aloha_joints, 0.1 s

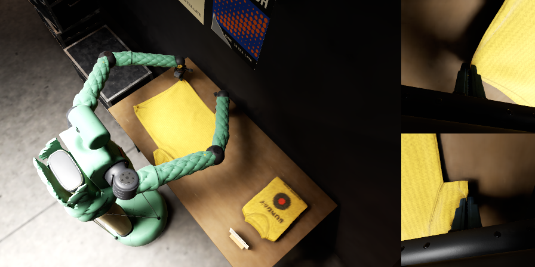R joints 71 15 -89 62 75 -77 -52, 939 -10 48, 0 0 -100, 99 17 0, 2. L joints 72 48 -92 77 81 -72 -36, 881 411 57, 0 0 -100, -92 -39 0, 3. Torso joints 804. Base. Camera 95 -910 2184, 26 36 -90, 78 -62 -3
[1.256, 0.834, -1.602, 1.343, 1.406, -1.258, -0.636, 0.03, 1.238, 0.265, -1.551, 1.074, 1.311, -1.350, -0.908, 0.02, 0.804, 0.000, 0.000, 0.000]

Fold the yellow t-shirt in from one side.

[1.259, 0.823, -1.624, 1.304, 1.423, -1.235, -0.819, 0.01, 1.234, 0.243, -1.557, 1.037, 1.307, -1.333, -1.007, 0.00, 0.804, 0.000, 0.000, 0.000]
